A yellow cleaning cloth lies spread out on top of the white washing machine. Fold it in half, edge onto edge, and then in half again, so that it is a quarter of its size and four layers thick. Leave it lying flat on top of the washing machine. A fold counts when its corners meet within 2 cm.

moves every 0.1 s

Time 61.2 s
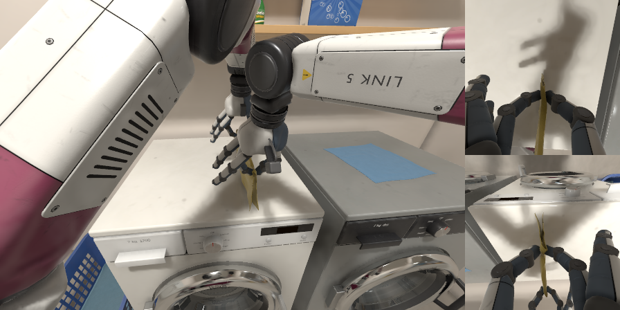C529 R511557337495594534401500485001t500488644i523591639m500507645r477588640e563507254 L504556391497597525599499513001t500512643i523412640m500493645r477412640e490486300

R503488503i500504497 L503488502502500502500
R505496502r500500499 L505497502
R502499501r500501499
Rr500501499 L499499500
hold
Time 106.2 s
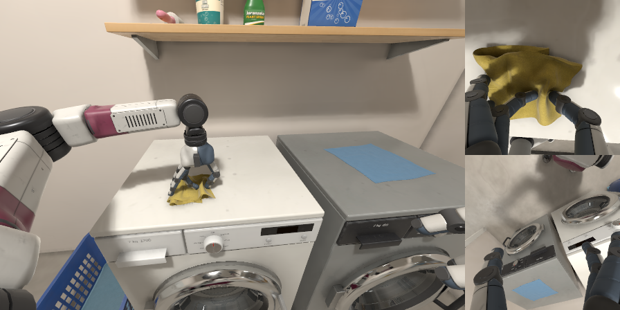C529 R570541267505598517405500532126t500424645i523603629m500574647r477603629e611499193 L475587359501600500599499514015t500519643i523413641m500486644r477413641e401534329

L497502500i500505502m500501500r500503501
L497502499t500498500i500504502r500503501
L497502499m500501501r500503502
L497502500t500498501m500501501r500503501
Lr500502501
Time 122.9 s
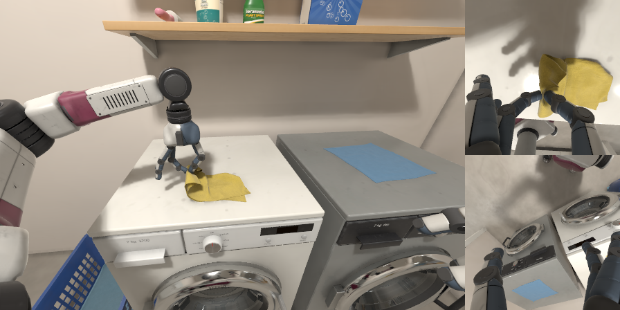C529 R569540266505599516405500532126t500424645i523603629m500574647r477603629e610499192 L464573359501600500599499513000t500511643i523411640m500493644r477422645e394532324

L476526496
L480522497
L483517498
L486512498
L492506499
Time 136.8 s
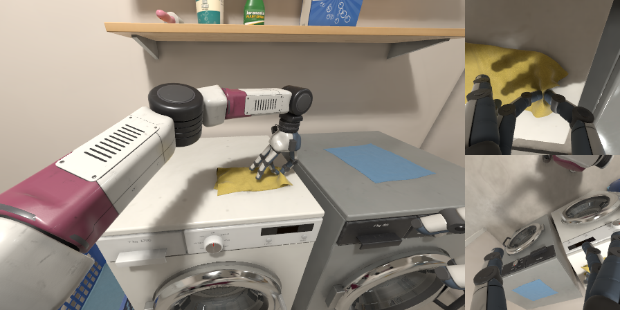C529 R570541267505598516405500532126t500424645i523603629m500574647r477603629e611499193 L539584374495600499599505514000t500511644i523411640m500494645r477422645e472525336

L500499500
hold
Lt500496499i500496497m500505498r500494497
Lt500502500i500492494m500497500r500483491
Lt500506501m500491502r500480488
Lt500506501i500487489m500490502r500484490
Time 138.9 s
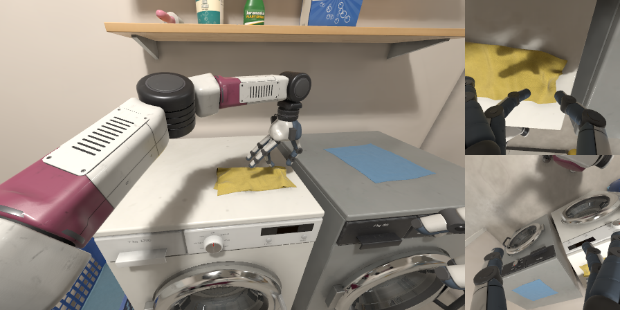C529 R570541267505599516405500532126t500424645i523603629m500574647r477603629e611499193 L539575374500600500599500514039t500529645i523398629m500473647r477398629e469521336

L480494495e474496505
L467494492e459496507
L458496489e450496506
L453499487e447498504
L452500487e447501501
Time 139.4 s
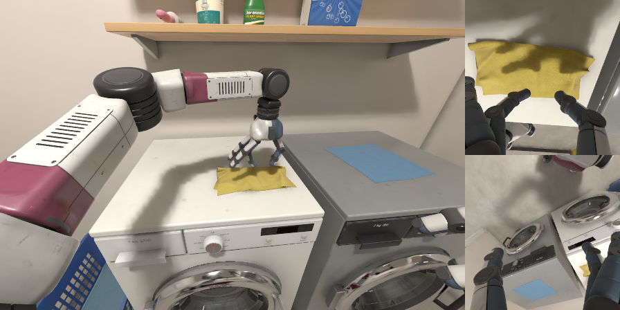C529 R570541267505598517405500532126t500424645i523603629m500574647r477603629e611499193 L521573369500600501599499514039t500529645i523398629m500473647r477398629e447519338

L452502487
L452503488e451500494
L452503487e453496490
L452504487e453500488
L453506487e454507488
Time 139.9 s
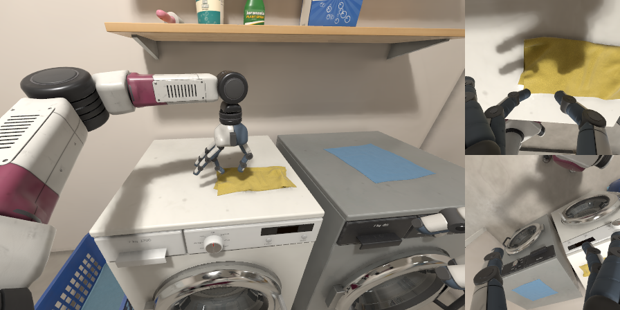C529 R570541267505598517405500532126t500424645i523603629m500574647r477603629e611499193 L496574363501600501599499514039t500529645i523398629m500473647r477398629e421519335

L453506488e455514487
L453507488e456524486
L454508488e460528486
L463510490e469524487
L476510494e480518491
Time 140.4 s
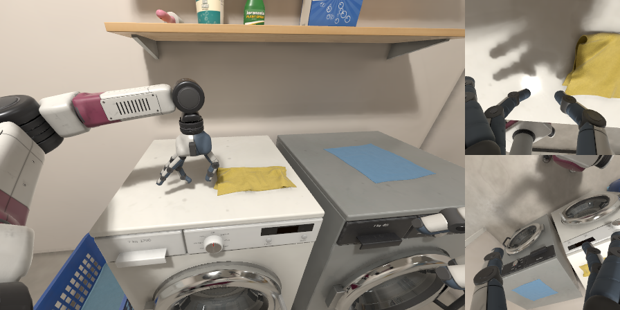C529 R570541267505598516405500532126t500424645i523603629m500574647r477603629e611499193 L472578356501600500599499514039t500529645i523398629m500473647r477397629e399530327

L488506497
hold
hold
hold
L508499500t500495500m500505500
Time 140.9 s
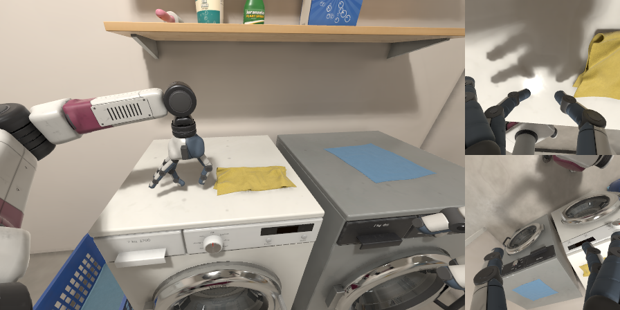C529 R570541267505598517405500532126t500424645i523603629m500574647r477603629e611499193 L469579355500600500599500514039t500529645i523398629m500473647r477397629e396532326

L517497500e512484506
Re500500499 L523498499t500495500m500505500e518465503
L524499499t500495500m500505500e522458501
L525501501t500499500m500501500e524466502
L531504502499500499500t500496499i500502502m500506498r500502502e531471505
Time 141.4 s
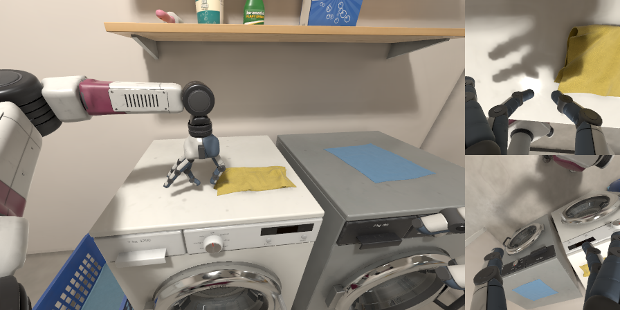C529 R570541267505598517405500532126t500424645i523603629m500574647r477603629e611499193 L480579355500600500599500514027t500523645i523398629m500479647r477397629e406517328

L535507501t500497500i500499500m500503500r500499500e537469504
L531509500t500497499i500500501m500504499r500500501e534473502
L521510499t500495498i500503503m500507498r500503503e525483501
L510507500t500499500i500501500m500501500r500501500e513491500
L503503500t500497499i500501501m500504499r500501501
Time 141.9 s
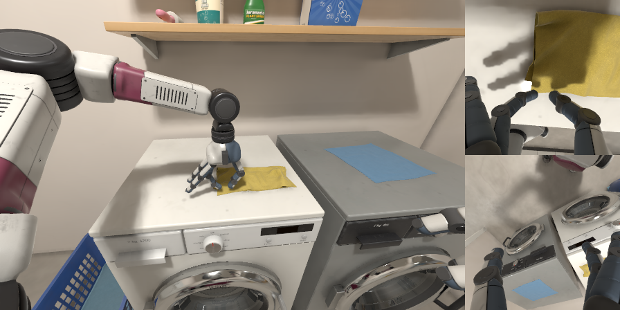C529 R570541267505599516405500532126t500424645i523603629m500574647r477603629e611499193 L493583355500600499599500514016t500519644i523400631m500485645r477399631e421506329

Lt500501501i500498498m500496502r500498498
hold
hold
L500499500i500497498r500498498
L500500500t500502500m500497500
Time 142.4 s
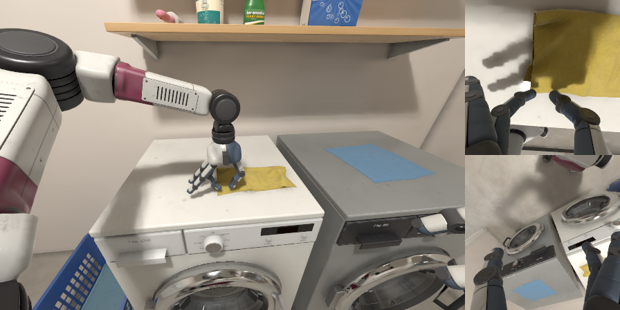C529 R570541267505598516405500532126t500424645i523603629m500574647r477603629e611499193 L494584355501600499599500514020t500520645i523400631m500482647r477400632e421506329

L501505500i500497498
L501508499
L501508499e504496499
L501506500r500497497
L500503500501500500500
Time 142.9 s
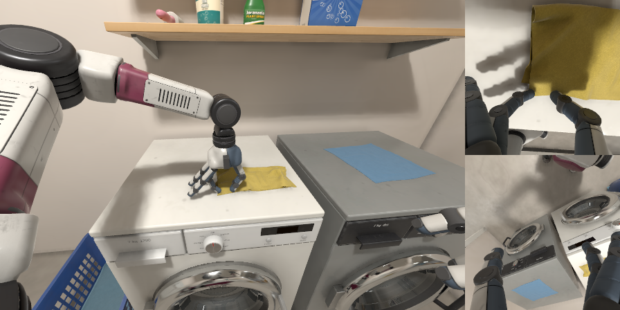C529 R570541267505598517405500532126t500424645i523603629m500574647r477603629e611499193 L494586355500600499599500514024t500522644i523398630m500480647r477399631e422505329

L500503500
Lt500501501
hold
L500503500t500499500m500502500r500498498
Lt500496499i500501501m500507498r500500499
L499504500t500495499i500505504m500508498r500503503
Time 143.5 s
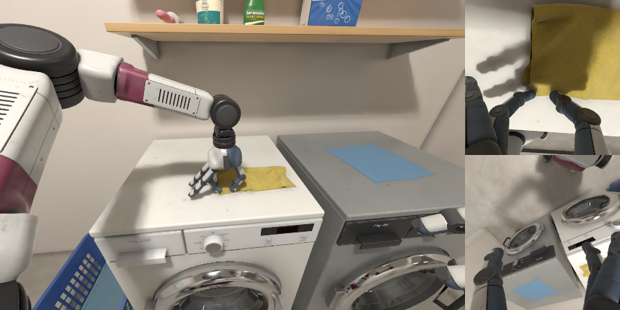C529 R570541267505598516405500532126t500424645i523603629m500574647r477603629e611499193 L494587355501600500599499514019t500520644i523399631m500483645r477402633e422505329

L498503500i500507506m500507498r500505504
Li500507506r500505503
Lt500497499i500506505m500503499r500504503
Lt500497500m500503500r500505504
Lr500507504
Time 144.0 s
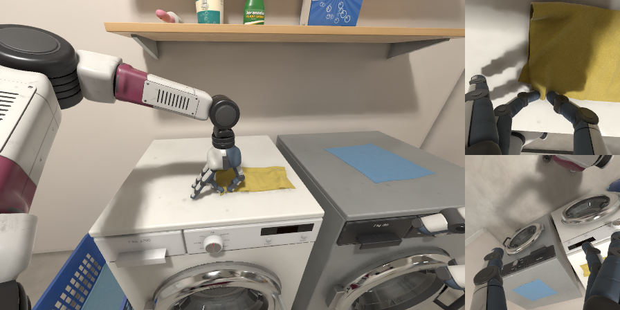C529 R570541267505598516405500532126t500424645i523603629m500574647r477603629e611499193 L494587355501600500599499514008t500515643i523408638m500489644r477408638e422505329

L499502500r500504502
L498502500t500498500m500502500
Lt500498500m500502500r500504502
L498502500t500498500m500502500r500506503
Lt500498500m500502499
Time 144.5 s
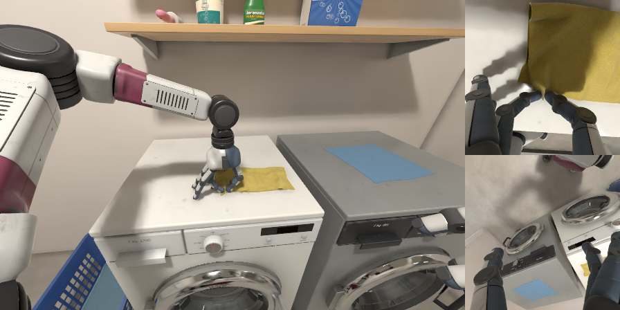C529 R570541267505598517405500532126t500424645i523603629m500574647r477603629e611499193 L493587355501600500599499514003t500513643i523409639m500492644r477416642e422505329

Lt500498500
L498502499m500502499
Lm500501500
hold
Lm500502500
hold
Lt500498500m500503499
L500500500t500496499i500501500m500506498r500502501
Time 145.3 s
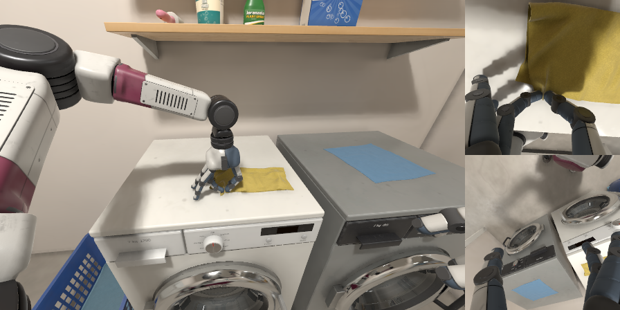C529 R570541267505598517405500532126t500424645i523603629m500574647r477603629e611499193 L493587355501600500599499514000t500511643i523409639m500493644r477418643e421505329

L500499501t500495499m500507497r500503502e499504502
L500498501i500501500r500503502
Lr500503501
Li500497498r500502501
Lt500495498m500508497
hold
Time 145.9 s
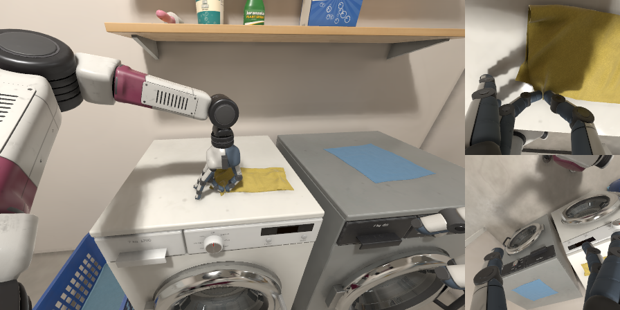C529 R570541267505598516405500532126t500424645i523603629m500574647r477603629e611499193 L493587355501600500599499514000t500511643i523415643m500493644r477422645e421506329

Lr500501500
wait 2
L500495500
L500489501e496503500
L499482503498500500500e494504500
L498479507496500499500e497504501
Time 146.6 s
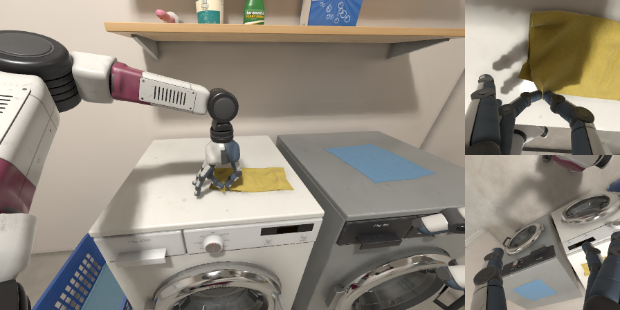C529 R570541267505598516405500532126t500424645i523603629m500574647r477603629e611499193 L492582356501600499599500514000t500511643i523415642m500493644r477423645e419507329

L498475511495500499500e498507503
L497475515493500499500e501513507
L497478520493500499500e504513508
L497480522493500499500
L496482522494500500500
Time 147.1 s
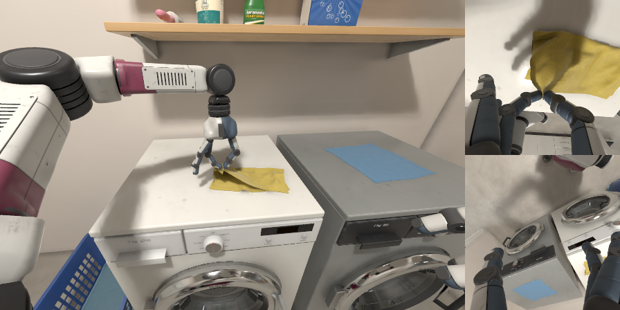C529 R570541267505598517405500532126t500424645i523603629m500574647r477603629e611499193 L491570364503599487599499514000t500511643i523415642m500493644r477423645e421511331

L497485522495500500500
L498491519497500500500
L499494514498500500500
L499497507
L500499502500500500500
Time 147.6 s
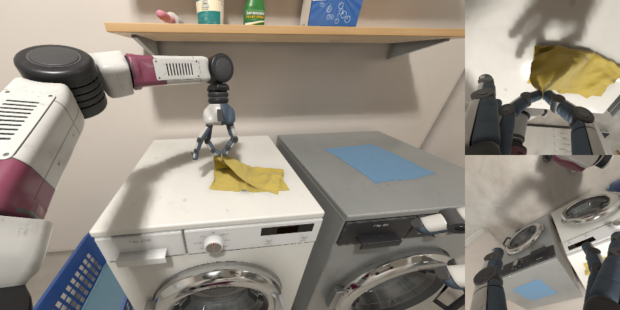C529 R570541267505598517405500532126t500424645i523603629m500574647r477603629e611499193 L490565373503598481599500514000t500511643i523414642m500493644r477423645e427511333

hold
L500500500
Rt500501500m500499500
R497501505501498500500t500509500m500491500
R492502514502494501500t500512500m500488500e503509515
R486504525503491502500t500511500m500489500e502512526
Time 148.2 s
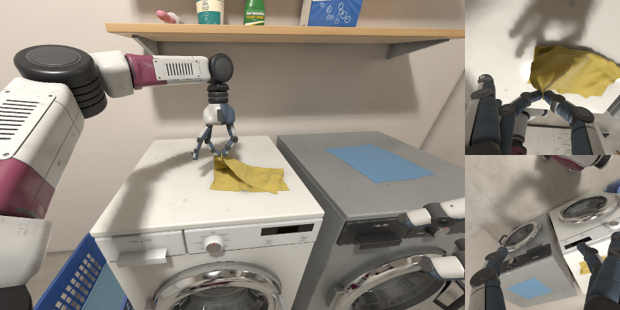C529 R568542271503598519404498526113t500433646i523603629m500564647r477603629e611500196 L490565373503598481599500514000t500511643i523414642m500493644r477423645e427511333

R482508536503490503500t500509499m500489499
R478510541504490502500t500507500m500489500
R476512542504491502500t500506500m500489500
R477513542504491502500t500506500m500488500
R477514542504490503500t500507499m500488500
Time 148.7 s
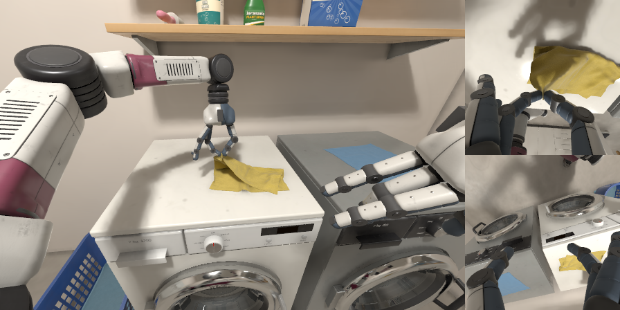C529 R556548293496597524401493509087t500443646i523603629m500547647r477603629e607503214 L490565373503598481599500514000t500511643i523414642m500493644r477423645e427510333

R477515542505490503500t500508499m500488500
R477515542505491502500t500508499m500495500e487514534
R478515542504491502500t500509500m500495500
R477516542504490502500t500509500m500496500
R477517541505490503500t500510500e481509528
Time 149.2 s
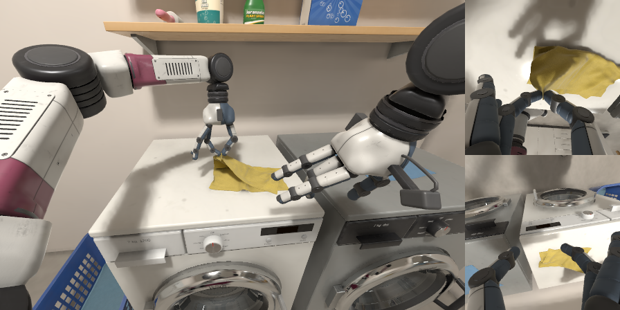C529 R543555315486595528401489491066t500454645i523603629m500537647r477603629e598510232 L490564372503598481599500514000t500511643i523414642m500493644r477423645e427510333

R478517540505491503500t500509500e480511528
R479518540504491502500t500501500i500499501m500495499r500499501
R479520541504490502500t500503500i500495504m500490499r500495504
R479521541505490502500t500501500i500500501m500499500r500500501
R479522539505491502500t500506500i500499501m500496500r500499501
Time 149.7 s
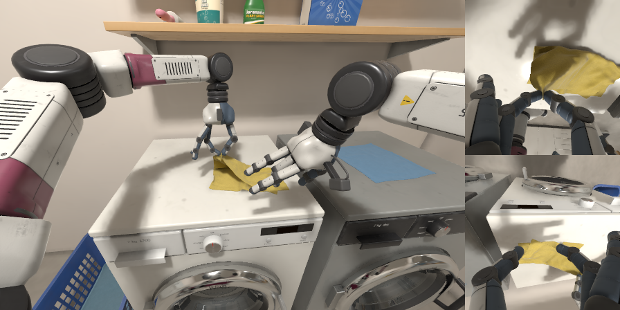C529 R531565336477592531405486472054t500460645i523600631m500531646r477600631e586518248 L490564372503598481599500514000t500511643i523414642m500493644r477423645e427510333

R480526537505491502500t500503500i500503498m500505501r500503498
R481530535504491502500
R486529527504491502500
R492523516505491502500
R498514507504493502500
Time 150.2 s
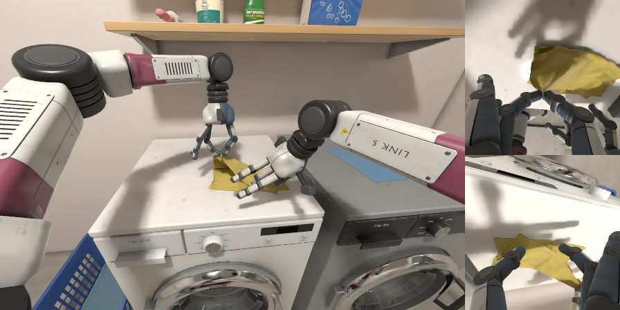C529 R524579349468589533411484456055t500462645i523602630m500535647r477602630e575531258 L490564372503598481599500514000t500511643i523414642m500493644r477423645e427510333

R500506502
hold
hold
hold
hold
R499506499
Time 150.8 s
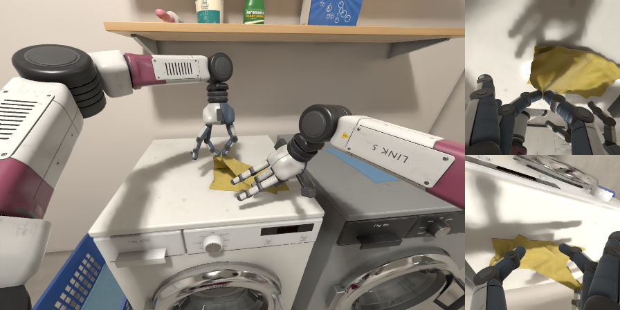C529 R524580350467589533412484455055t500462645i523602630m500535647r477602630e576533258 L490564372503598481599500514000t500511643i523414642m500493644r477423645e427510333

R499511499
R500513500
R501510500
R500507500
R500505500
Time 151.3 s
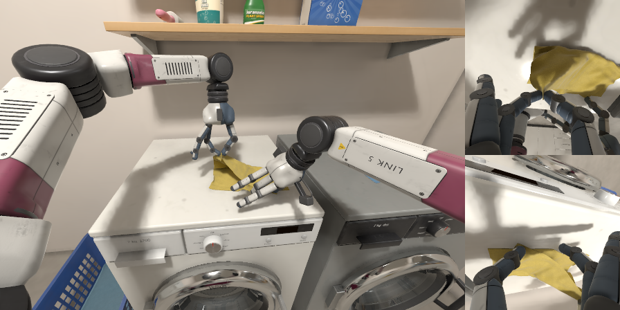C529 R524585349467588533412484455055t500462645i523602630m500535647r477602630e576535258 L490564372503598481599500514000t500511643i523414642m500493644r477423645e427510333

R500503500 L501501499
R501503500 L503503499501500500500
R503503499 L506504498
R506503499 L507504498501500500500
R510502499 L509505497502500500500
